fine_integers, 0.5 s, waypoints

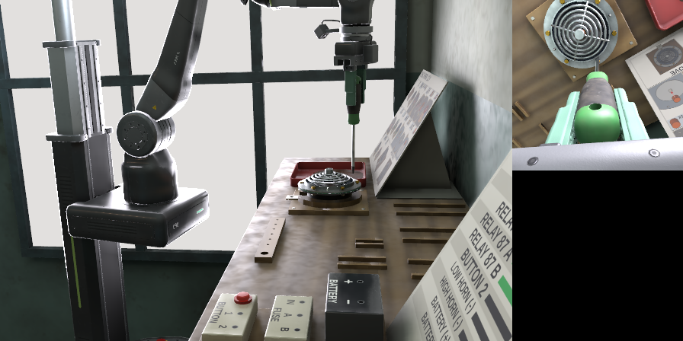R 620 -35 237, -1 0 -100, 23 97 0, 31. Base. Camera 893 -1253 378, -38 90 -23, 92 38 -4
62018,-3525,23683,-3639,-31150,63,3141,0,0,0

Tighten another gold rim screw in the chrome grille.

62725,-3668,22883,-3016,-31249,-5,2146,-22,-35,-1
